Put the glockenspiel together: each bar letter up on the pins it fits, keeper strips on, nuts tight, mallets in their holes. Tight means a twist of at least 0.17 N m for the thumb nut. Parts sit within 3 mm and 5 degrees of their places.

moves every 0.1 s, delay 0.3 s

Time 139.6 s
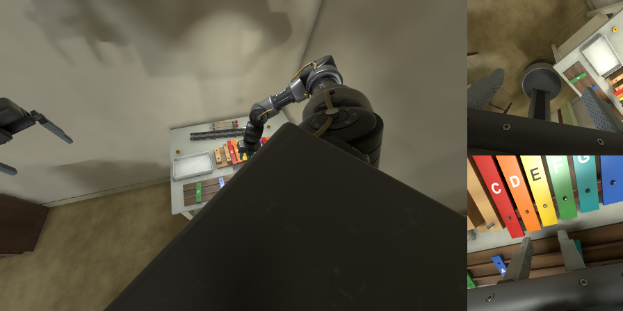C557 R512682362488599498598512518036e569571371 L381580303500600500566500575110e386507242 E451557

R456499471501501497500
R456499472501501497500
R457499472500501497500
R456500471500501498500e442510491
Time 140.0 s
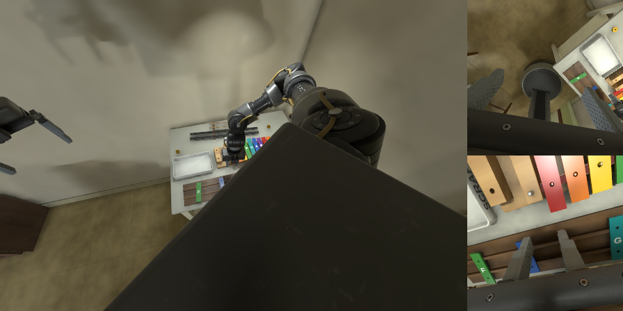C557 R494682350492600498598508515036e550577374 L381580303500600500566500575110e386507242 E451557

R455501469501502498500
R456501469501502497500
R457500469
R459502471500501498500
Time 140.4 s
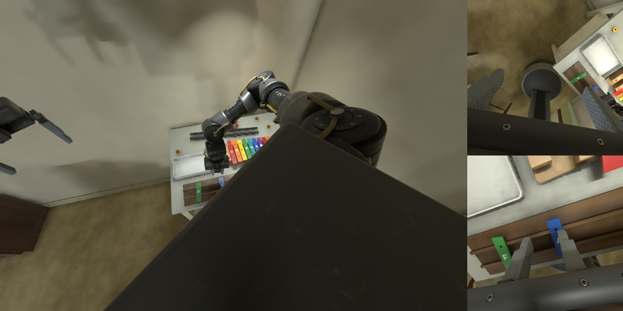C557 R476682338495600499599505514036e527583372 L381580303500600500566500575110e386507242 E451557

R464507475500501498500
R474515483
R485522490501500499500
R494523496
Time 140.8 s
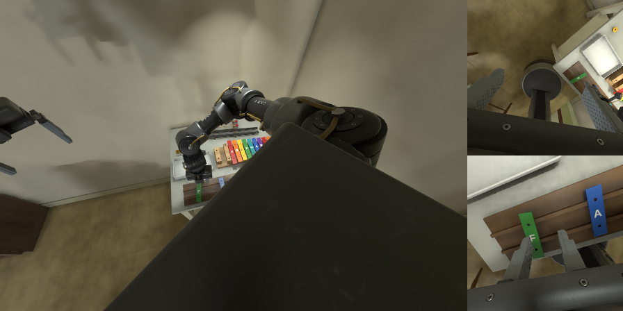C557 R461682328498600499599502512036e504587364 L381580303500600500566500575110e387507242 E451557

R499519498
R501514500
R501509500
hold
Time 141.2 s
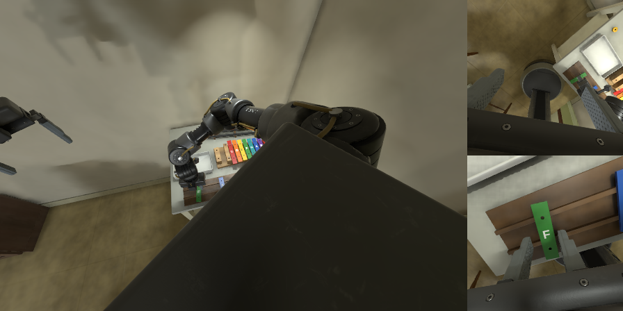C557 R453691323500600500599500511036e495593356 L381580303500600500566500575110e387507242 E451557

R500501500
hold
hold
hold
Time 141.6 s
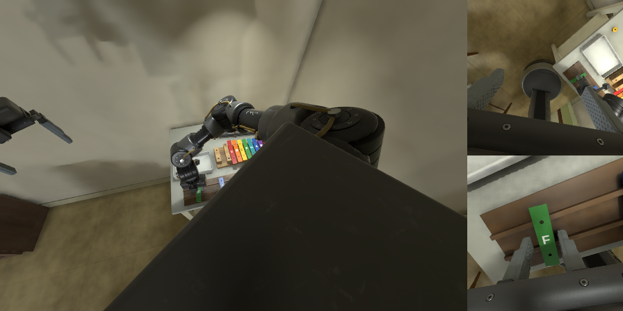C557 R453694323500600500599500511036e495595355 L381580303500600500566500575110e386507242 E451557

R500501500
R499503500
R499506500
R500508500
R501509500
R501509500
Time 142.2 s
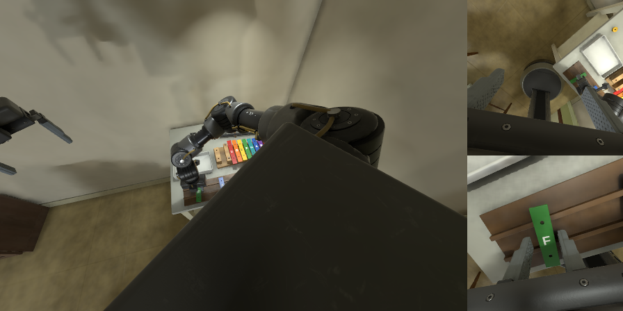C557 R453695322500600500599500511036e495595355 L381580303500600500566500575110e386507242 E451557

R500507500
R500505500
hold
hold
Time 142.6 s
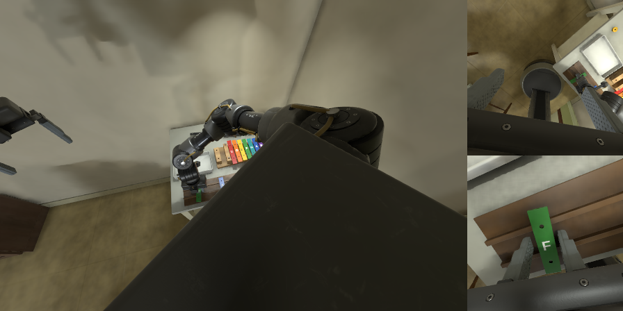C557 R453699323500600500599500511036e495597353 L381580303500600500566500575110e386507242 E451557

hold
R500500500499500500464
hold
hold
hold
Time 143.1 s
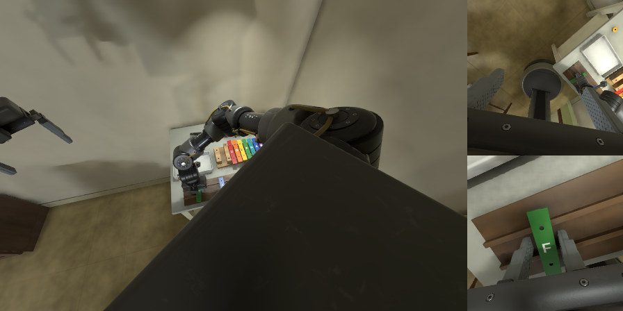C557 R453700322500600500599500511036e496598353 L381580303500600500566500575110e386507242 E451557

hold
hold
hold
hold
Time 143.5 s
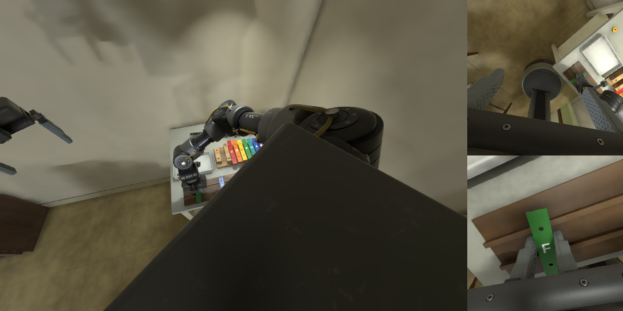C557 R453700323500600499599500511024e496598353 L381580303500600500566500575110e386507242 E451557

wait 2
R500498500
R500496500
R500491500e497493503
R500488500
R500483499
R501480499
R501477500
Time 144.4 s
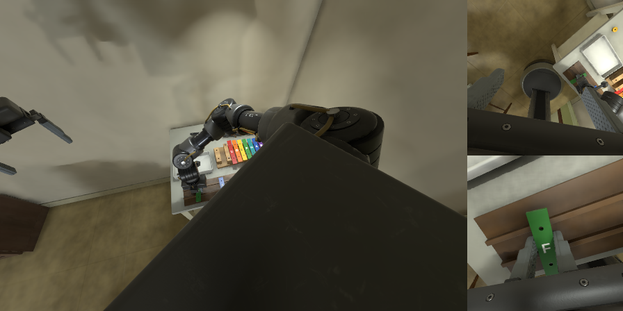C557 R453698322500600499599500511024e496597354 L381580303500600500566500575110e386507242 E451557

R503475502
R510475506500500500500
R517477512
R526487518500499501500
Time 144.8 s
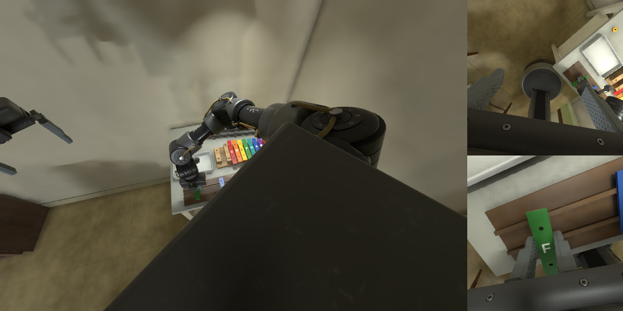C557 R453689322500600499599500511024e496593357 L381580303500600500566500575110e386507242 E451557

R531496522500499502500
R534501524499499502500
R534500524499499502500
R534500523e542491515
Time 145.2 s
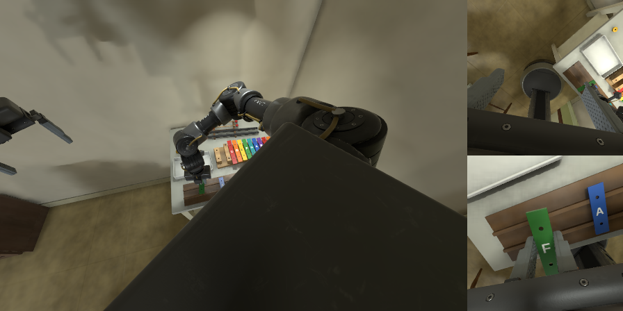C557 R461682328498600500599502512024e503587363 L381580303500600500566500575110e387507242 E451557

R535500522500499502500e542490513
R534500522500499502500
R534500522499499502500
R534500522499499502500
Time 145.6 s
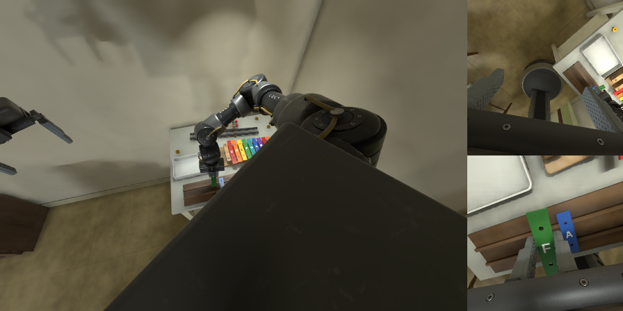C557 R475682338496600499599504513024e520585370 L381580303500600500566500575110e386507242 E451557

R535499523500499502500
R535499522500499502500
R535500521500499502500
R534500520500499502500
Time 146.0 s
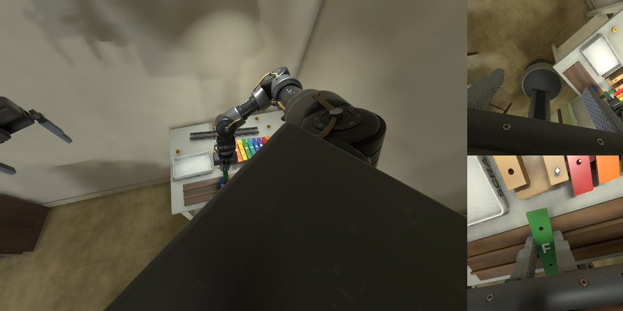C557 R489682347493600498599507515024e538581374 L381580303500600500566500575110e386507242 E451557

R534499521500499502500
R534499521499499502500
R535499522499499502500e533484495
R535499523500499502500e530484494
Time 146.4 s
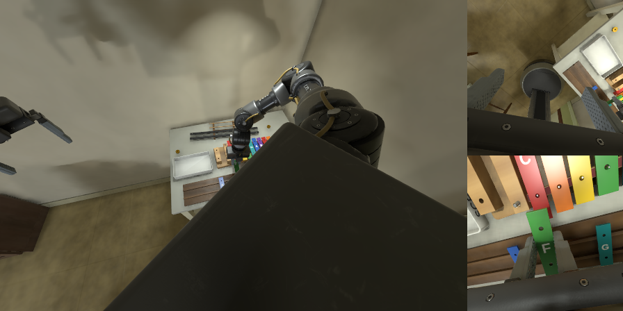C557 R503682356490600498598510516024e556576374 L381580303500600500566500575110e386507242 E451557

R534499523500499502500
R535500523500499502500
R535499524500499502500
R535499524
